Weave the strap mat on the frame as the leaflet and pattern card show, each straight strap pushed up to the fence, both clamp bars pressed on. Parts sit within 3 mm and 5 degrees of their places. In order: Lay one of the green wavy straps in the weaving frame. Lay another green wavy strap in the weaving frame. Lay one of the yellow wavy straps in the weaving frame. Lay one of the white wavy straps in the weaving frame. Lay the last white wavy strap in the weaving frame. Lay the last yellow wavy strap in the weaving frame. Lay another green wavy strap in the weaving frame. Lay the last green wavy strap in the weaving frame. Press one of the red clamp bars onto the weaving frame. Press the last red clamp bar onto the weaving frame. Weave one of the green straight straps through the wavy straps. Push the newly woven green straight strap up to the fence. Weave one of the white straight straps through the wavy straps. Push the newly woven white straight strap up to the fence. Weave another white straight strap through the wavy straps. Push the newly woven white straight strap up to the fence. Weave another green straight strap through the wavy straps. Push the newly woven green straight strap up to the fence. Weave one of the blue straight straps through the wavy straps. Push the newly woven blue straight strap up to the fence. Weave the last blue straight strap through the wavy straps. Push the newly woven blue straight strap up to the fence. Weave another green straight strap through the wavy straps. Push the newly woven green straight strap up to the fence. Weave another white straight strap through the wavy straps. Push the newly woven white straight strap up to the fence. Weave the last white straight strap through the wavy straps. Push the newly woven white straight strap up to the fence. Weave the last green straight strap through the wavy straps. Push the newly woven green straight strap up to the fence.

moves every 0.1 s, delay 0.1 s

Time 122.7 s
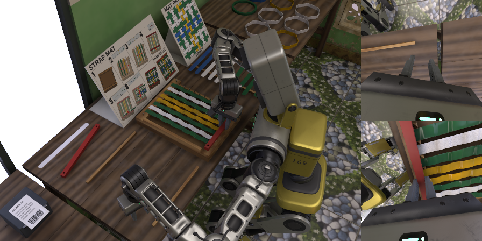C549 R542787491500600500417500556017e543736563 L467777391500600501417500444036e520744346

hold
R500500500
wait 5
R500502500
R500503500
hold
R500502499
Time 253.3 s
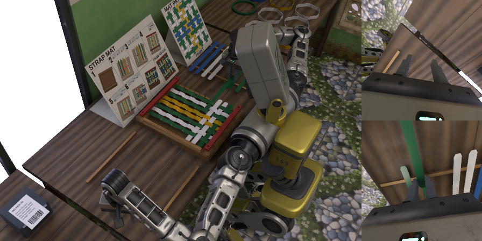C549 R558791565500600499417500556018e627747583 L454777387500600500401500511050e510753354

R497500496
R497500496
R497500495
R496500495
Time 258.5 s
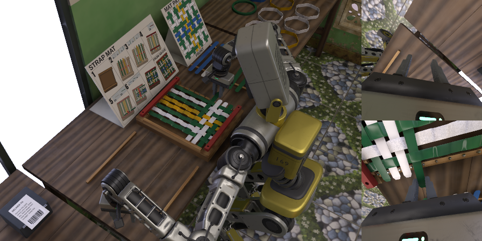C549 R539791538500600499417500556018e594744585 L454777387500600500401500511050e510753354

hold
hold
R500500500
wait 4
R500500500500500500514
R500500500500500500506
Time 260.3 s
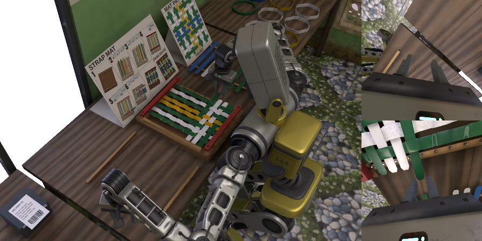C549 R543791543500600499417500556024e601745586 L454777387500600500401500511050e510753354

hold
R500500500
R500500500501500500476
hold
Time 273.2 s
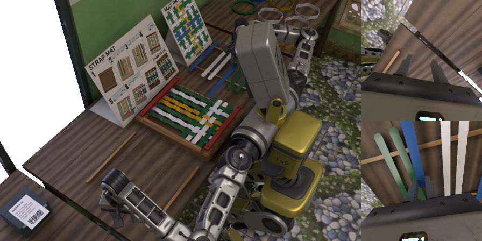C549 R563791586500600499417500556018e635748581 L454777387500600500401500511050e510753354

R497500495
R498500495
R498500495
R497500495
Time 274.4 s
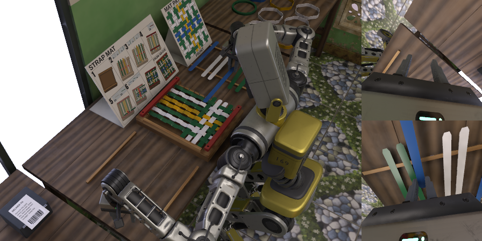C549 R559791579500600499417500555018e631747582 L454777387500600500401500511050e510753354

R496500495
R496500495
R497500495
R497500496
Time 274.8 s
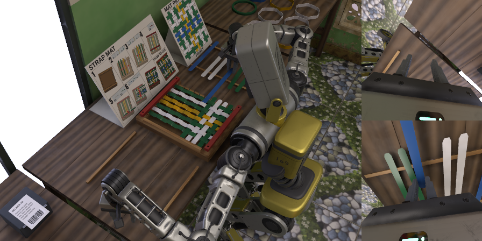C549 R558791578500600499417500555018e629747582 L454777387500600500401500511050e510753354

R497499496
R496499495
R496500495
R497500495
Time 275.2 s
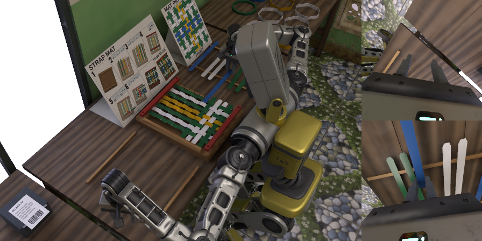C549 R556790575500600499417500555018e628747583 L454777387500600500401500511050e510753354

R497500495
R496500495
R496501495
R497500495
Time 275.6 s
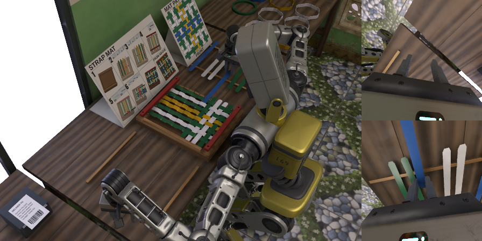C549 R555791573500600499417500555018e626746583 L454777387500600500401500511050e510753354

R497500495
R497500495
R497501495
R497500495
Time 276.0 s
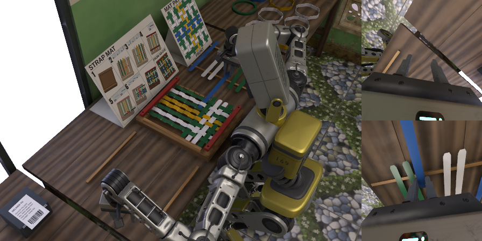C549 R554791571500600499417500555018e624746584 L454777387500600500401500511050e510753354

R497500496
R497500496
R497501495
R497501495
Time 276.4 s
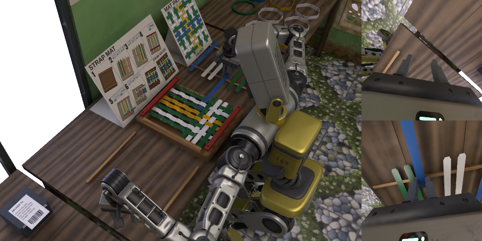C549 R552791569500600499417500555018e622746584 L454777387500600500401500511050e510753354

R497500495
R497499495
R497499496
R497500496
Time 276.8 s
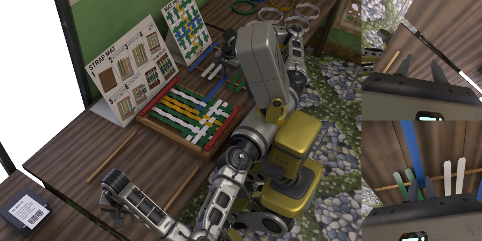C549 R551791567500600499417500555018e620746585 L454777387500600500401500511050e510753354

R497500495
R497500495
R497500495
R497500495
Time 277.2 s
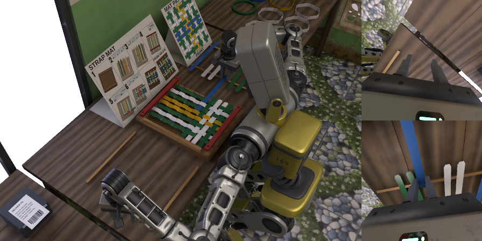C549 R550791565500600499417500555018e619746585 L454777387500600500401500511050e510753354

R496500496
R496500496
R497500496
R497500495
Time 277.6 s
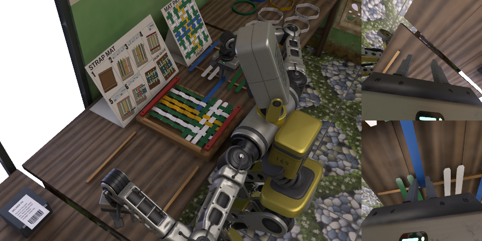C549 R548791563500600499417500555018e616746585 L454777387500600500401500511050e510753354

R496500495
R496500496
R497500496
R497500496
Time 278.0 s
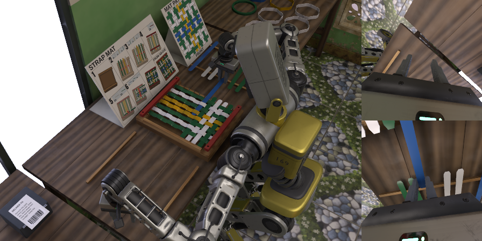C549 R547791561500600499417500555018e614746586 L454777387500600500401500511050e510753354

R497500495
R497500495
R497500495
R497500495
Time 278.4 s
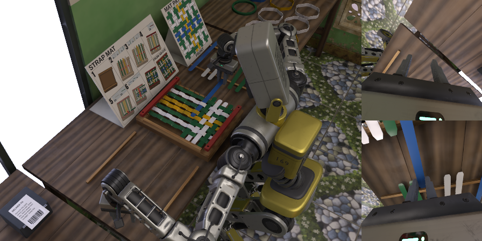C549 R545791559500600499417500555018e612746586 L454777387500600500401500511050e510753354

R497500495
R497500495
R497500495
R496500495
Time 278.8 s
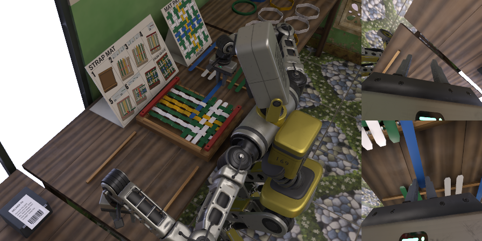C549 R544791557500600499417500555018e610746586 L454777387500600500401500511050e510753354

R496500496
R497500496
R497499496
R497499495
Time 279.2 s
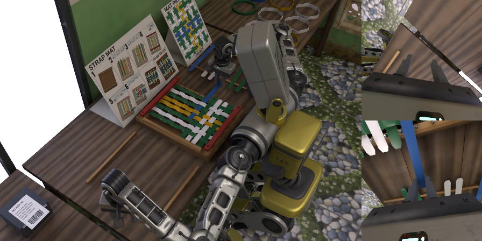C549 R543791555500600499417500555018e607746586 L454777387500600500401500511050e510753354

R497499495
R497500495e496496500
R496500495
R497500495
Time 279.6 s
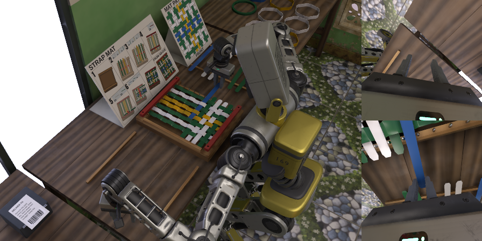C549 R541791553500600499417500555018e605745586 L454777387500600500401500511050e510753354

R497499496
R497499495
R496499495
R496500495
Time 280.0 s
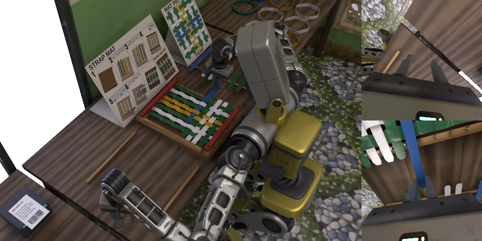C549 R540790550500600500417500555018e603744586 L454777387500600500401500511050e510753354

R497500495
R497500495
R497500495
R497500495
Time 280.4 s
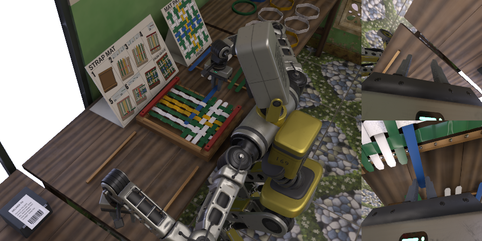C549 R538790548500600500417500555018e600744586 L454777387500600500401500511050e510753354

R497500495
R497500495
R497500495
R497501495
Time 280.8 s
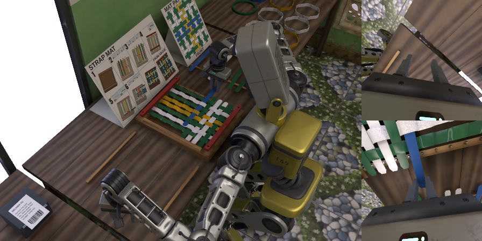C549 R537790546500600500417500555018e598744585 L454777387500600500401500511050e510753354

R497501495
R497500495
R497500495
R497500495
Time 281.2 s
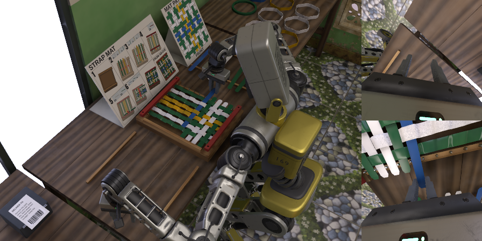C549 R536791544500600499417500555018e595744585 L454777387500600500401500511050e510753354

R497500495
R497500495
R497500495
R498500495
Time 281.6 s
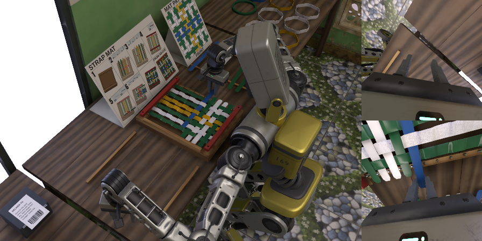C549 R534791542500600499417500555018e593744585 L454777387500600500401500511050e510753354

R499500497
hold
hold
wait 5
R500500500500500500515
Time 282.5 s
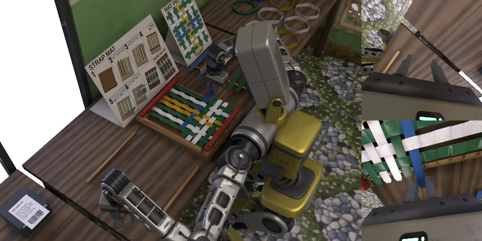C549 R534791541500600500417500555018e591744584 L454777387500600500401500511050e510753354

R500500500500500500506
hold
hold
R501500501
R505500507
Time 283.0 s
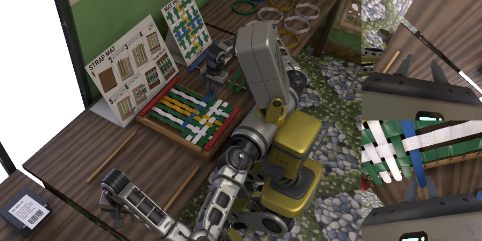C549 R534791541500600500417500555024e591744584 L454777387500600500401500511050e510753354

R509500513
R510501516
R509501514
R506501508
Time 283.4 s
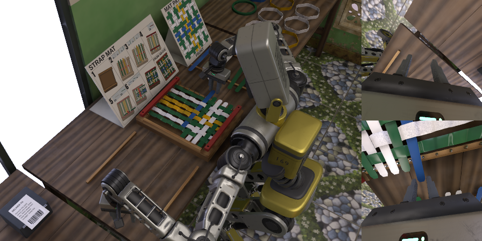C549 R537791546500600499417500555024e597745585 L454777387500600500401500511050e510753354

R502500503
hold
R500500500
R500500500500500500476
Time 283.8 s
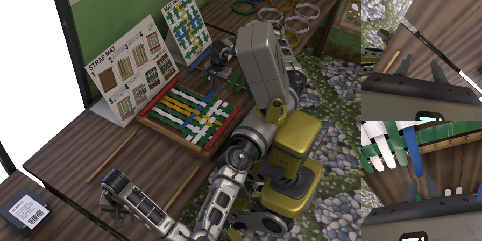C549 R538791548500600499417500555024e599745586 L454777387500600500401500511050e510753354

hold
hold
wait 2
R499500499
R498500497
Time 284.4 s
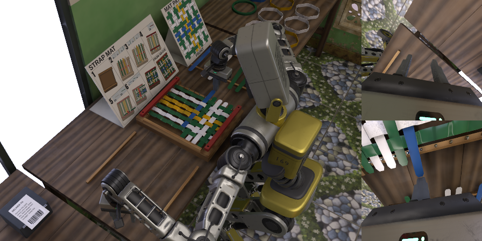C549 R538791548500600499417500555000e599745586 L454777387500600500401500511050e510753354

R497500496
R497500495
R497500495
R497500495
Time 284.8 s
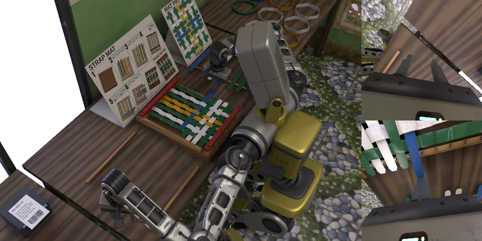C549 R537791547500600500417500555000e597745585 L454777387500600500401500511050e510753354

R497500495
R497501495
R497501495
R497500495
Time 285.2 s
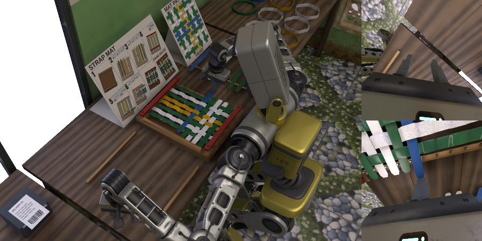C549 R536791544500600500417500555000e595745585 L454777387500600500401500511050e510753354

R497500495
R496500495
R496500495
R497500495
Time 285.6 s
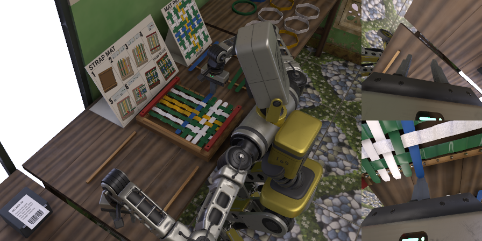C549 R534791542500600500417500555000e592745585 L454777387500600500401500511050e510753354

R498500497
R498500498
hold
R499500499
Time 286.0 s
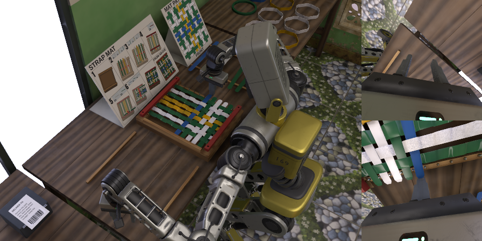C549 R533791541500600500417500555000e590745584 L454777387500600500401500511050e510753354

R499500499
R499500499
R499500498
R499501498
R500500500
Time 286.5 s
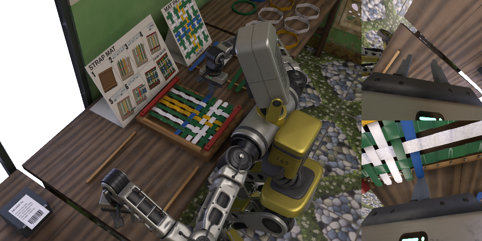C549 R533791540500600500417500555000e590745584 L454777387500600500401500511050e510753354

hold
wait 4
R505499506
R510498514500500500525
R513497524
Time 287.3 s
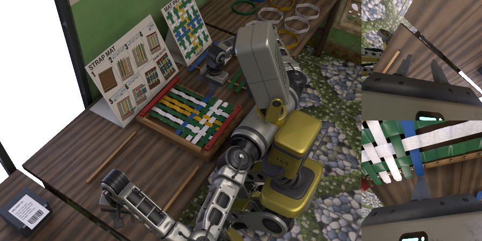C549 R534791542500600500417500555000e591745584 L454777387500600500401500511050e510753354

R512497532
R510498540
R508500546
R506502549
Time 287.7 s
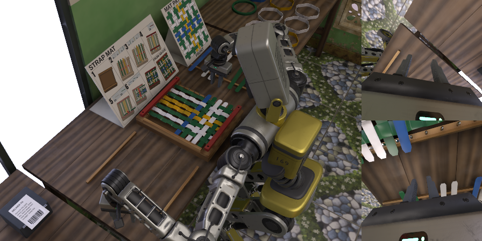C549 R539790555500600499417500555025e603746586 L454777387500600500401500511050e510753354

R504502550
R504502550
R504502551
R504501551
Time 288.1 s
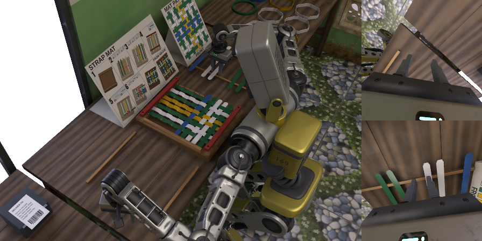C549 R541791579500600499417500555025e612747586 L454777387500600500401500511050e510753354

R504500550
R502500551501501500500e496496500
R501500553
R502499552
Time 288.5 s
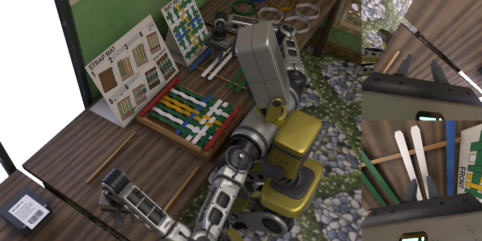C549 R542791602500600499417500556025e613747586 L454777387500600500401500511050e510753354

R504499550
R504498549
R503498548
R502501544
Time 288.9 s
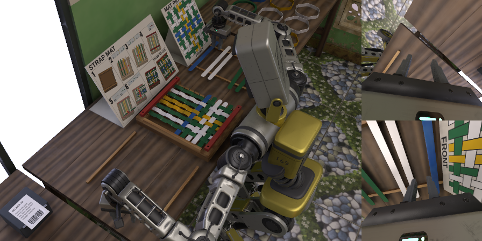C549 R544790623500600499417500556025e606746586 L454777387500600500401500511050e510753354

R502505537
R502510526
R500513516
R499509508
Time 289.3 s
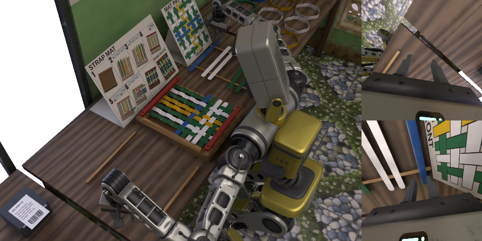C549 R545793637500600499417500556025e595746585 L454777387500600500401500511050e510753354

R499503503
hold
hold
R500500500
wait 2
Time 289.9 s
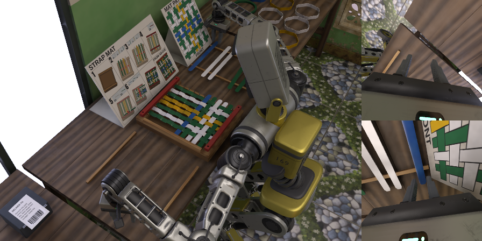C549 R545795639500600500417500556025e593746585 L454777387500600500401500511050e510753354

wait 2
R499502500
R499503500
R499505499
R499505499
R500505500
